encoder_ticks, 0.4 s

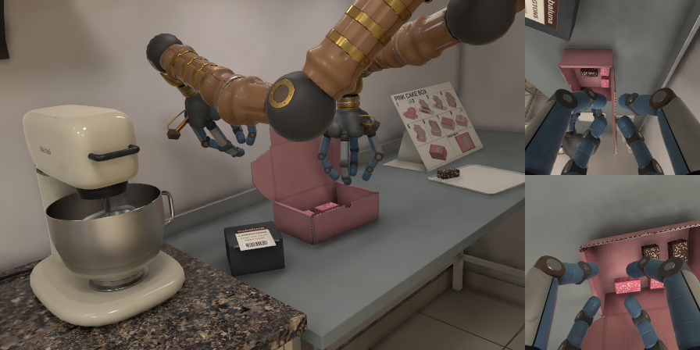R joints -85 63 108 101 -59 -79 -50, 543 27 989, 0 0 -100, 89 46 0, 61, tips 0 -40 179, 40 0 179, 0 40 179, -40 1 179. L joints 54 39 -55 87 69 -105 -124, 676 290 1113, -6 -57 -82, 76 50 -41, 32, tips 0 26 179, 25 0 179, 0 -26 179, -25 0 179. Torso joints 605. Base. Camera -216 995 1351, 73 -63 -27, -67 -74 -8
1079,2765,3273,3197,1373,1145,1475,61,0,-40,179,40,0,179,0,40,179,-40,1,179,2661,2495,1421,3032,2838,854,632,32,0,26,179,25,0,179,0,-26,179,-25,0,179,605,0,0,2048

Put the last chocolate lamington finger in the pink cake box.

1098,2773,3320,3293,1393,1135,1522,62,0,-41,179,41,1,179,0,41,179,-40,1,179,2662,2494,1421,3032,2838,854,632,32,0,26,179,26,0,179,0,-25,179,-26,0,179,605,0,0,2048
